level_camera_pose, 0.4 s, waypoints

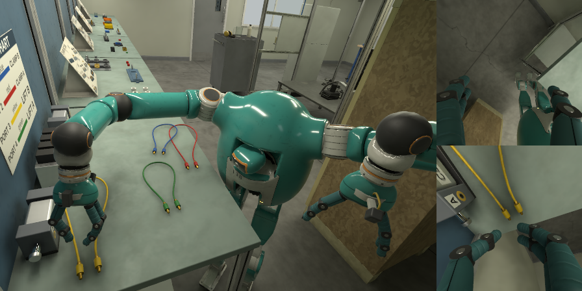R -265 515 359, 2 96 -29, 100 0 7, 26, tips 0 -22 146, 12 21 146, -12 21 146. L 314 385 330, 0 100 0, -90 0 44, 126, tips 0 75 145, 12 -74 147, -12 -74 147. Base. Camera 629, 7 53 84, 99 -12 0
R434629340502596471600500507026t500500500i500500500m500500500 L579596332500600500410500544126t500500500i500500500m500500500 B500500500

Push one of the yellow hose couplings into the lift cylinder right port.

R430635337500600495589502545026t500499500
